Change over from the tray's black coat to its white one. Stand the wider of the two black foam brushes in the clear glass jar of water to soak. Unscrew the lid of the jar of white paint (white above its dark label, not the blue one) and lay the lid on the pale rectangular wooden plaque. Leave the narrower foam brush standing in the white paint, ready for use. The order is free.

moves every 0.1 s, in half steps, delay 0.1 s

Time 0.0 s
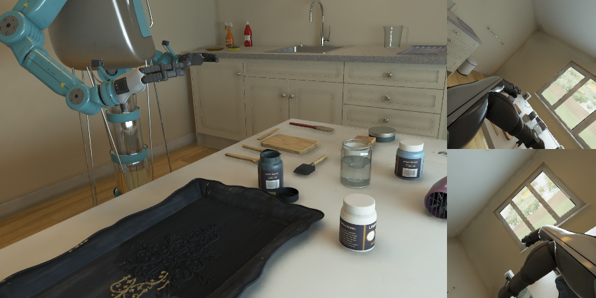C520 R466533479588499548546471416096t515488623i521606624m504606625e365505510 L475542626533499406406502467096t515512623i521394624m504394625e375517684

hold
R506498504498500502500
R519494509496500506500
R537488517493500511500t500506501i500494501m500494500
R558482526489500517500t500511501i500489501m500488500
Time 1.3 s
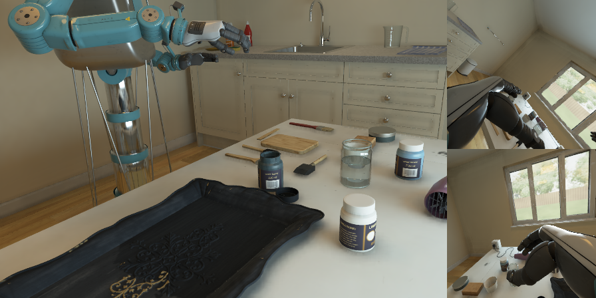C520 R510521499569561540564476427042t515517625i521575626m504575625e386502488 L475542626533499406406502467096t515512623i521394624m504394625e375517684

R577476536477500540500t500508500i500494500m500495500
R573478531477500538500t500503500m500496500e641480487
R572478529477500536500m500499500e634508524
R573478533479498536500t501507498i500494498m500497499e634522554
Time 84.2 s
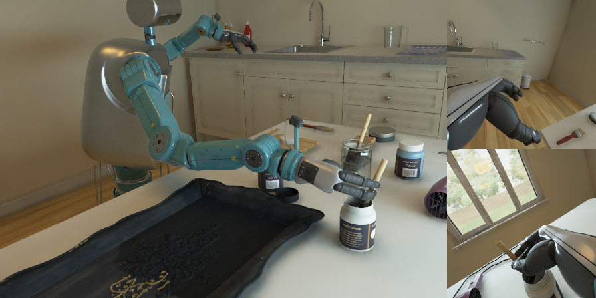C520 R565583415594535506510492401007t516535625i522558626m504557626e461580480 L523540677553564445428500431080t515500625i521406625m504405626e433539735

Rt500499500i500502500m500502500
Rt500498500i500503500m500503500
Rt500497500i500503500m500503500
Rt500492500i500508500m500508500
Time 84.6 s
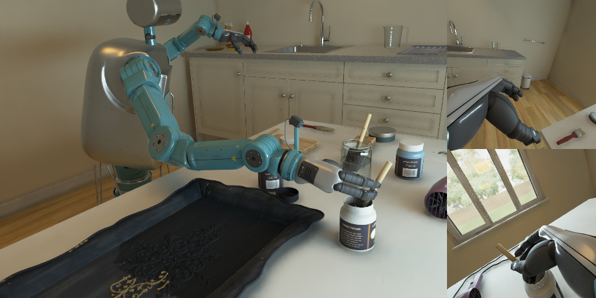C520 R565583415594535506510492401013t516533625i522561626m504560626e461580480 L523540677553564445428500431080t515500625i521406625m504405626e433539735

Rt500490500i500510500m500510500
Rt499492499i500507500
hold
hold
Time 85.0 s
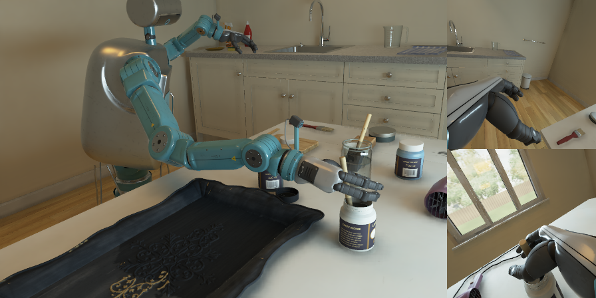C520 R565583415594535506510492401031t515524625i522570626m504570626e461580480 L523540677553564445428500431080t515500625i521406625m504405626e433539735

hold
hold
hold
hold
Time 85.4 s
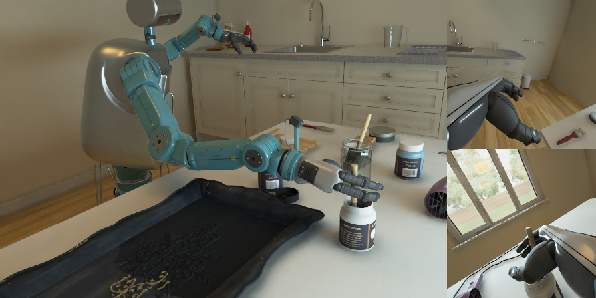C520 R565583415594535506510492401032t515523624i522570626m504570626e461580480 L523540677553564445428500431080t515500625i521406625m504405626e433539735

hold
R496498498t500502500i499494500m500494499
R490494499t500501500
R480486498t500495500i500507500m500507500
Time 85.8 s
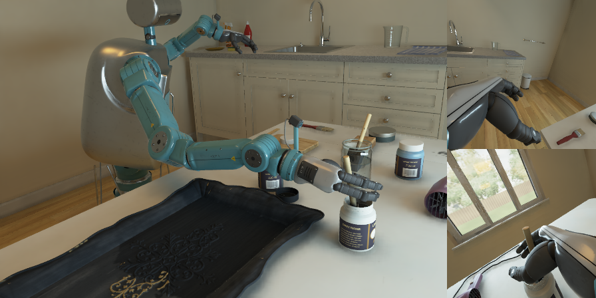C520 R564582415594535506510492401027t515524624i521566626m504566625e460580480 L523540677553564445428500431080t515500625i521406625m504405626e433539735

R468480496t500489500i500515500m500515500
R454470496t500486500i500517500m500517500
R442460496t500490500
R435448495
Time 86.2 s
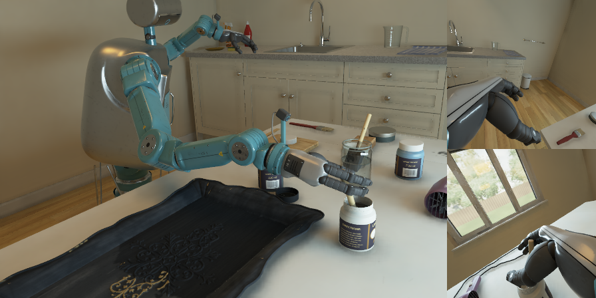C520 R556577414594535506509492401054t515512624i521582626m504581625e454581478 L523540677553564445428500431080t515500625i521406625m504405626e433539735

R433438495
R437430495
R446432496
R458444495
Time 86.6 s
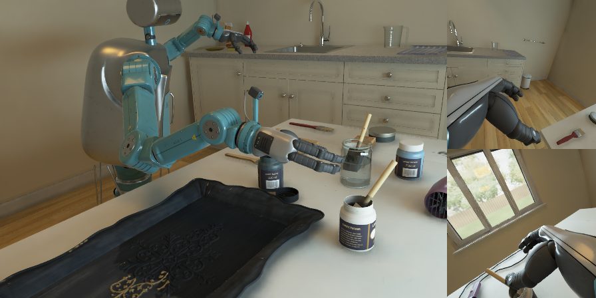C520 R541562413594535506510492401060t515509624i521584626m504584625e442580475 L523540677553564445428500431080t515500625i521406625m504405626e433539735

R472460496
R484476497
R494490500
hold
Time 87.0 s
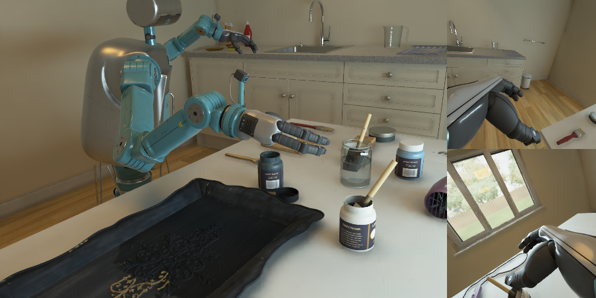C520 R537556413594535506510492401060t515509624i521584626m504584625e440578474 L523540677553564445428500431080t515500625i521406625m504405626e433539735

hold
hold
hold
hold
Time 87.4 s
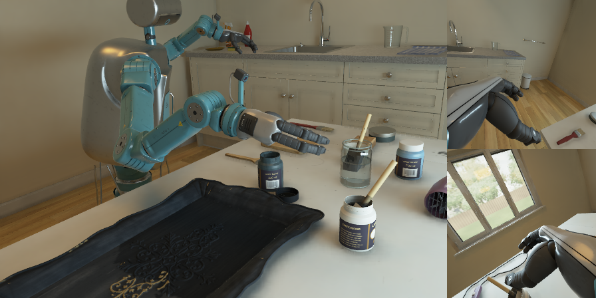C520 R537556413594535506510492401060t515509624i521584626m504584625e440578474 L523540677553564445428500431080t515500625i521406625m504405626e433539735

hold
hold
hold
hold
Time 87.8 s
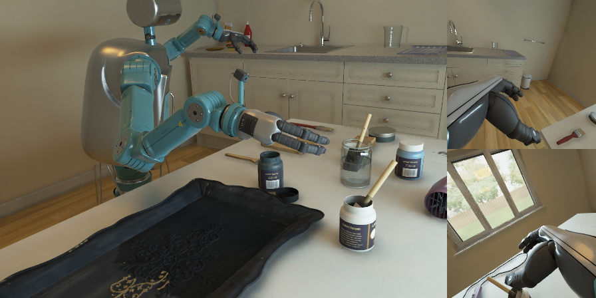C520 R537556413594535506510492401060t515509624i521584626m504584625e440578474 L523540677553564445428500431080t515500625i521406625m504405626e433539735

hold
hold
hold
hold
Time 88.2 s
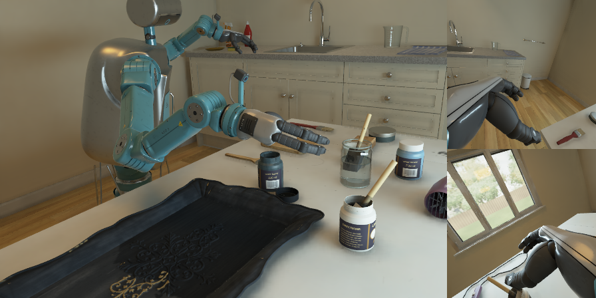C520 R537556413594535506510492401060t515509624i521584626m504584625e440578474 L523540677553564445428500431080t515500625i521406625m504405626e433539735

hold
hold
hold
hold
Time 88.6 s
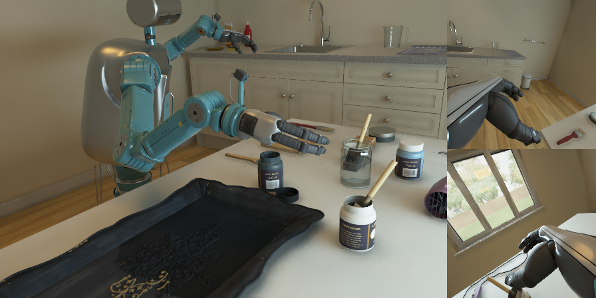C520 R537556413594535506510492401060t515509624i521584626m504584625e440578474 L523540677553564445428500431080t515500625i521406625m504405626e433539735

done
